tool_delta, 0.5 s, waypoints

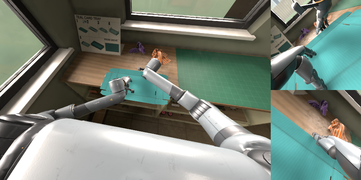R 108 615 477, -3 98 -19, 17 19 97, 0, tips 67 95 80, 27 81 105, 6 85 111, -16 79 105. L -59 603 378, 2 100 5, -23 5 -97, 96, tips 17 13 122, 29 -106 123, 6 -110 124, -18 -107 121. Base. Head 10 60. Camera 1423, 0 87 50, 100 0 0

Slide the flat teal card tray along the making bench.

R501502497498500500500i500497499m500500500r500499500 L498497491491500505500t501499500i500500500m500498501r500500500 B500500500 E499500
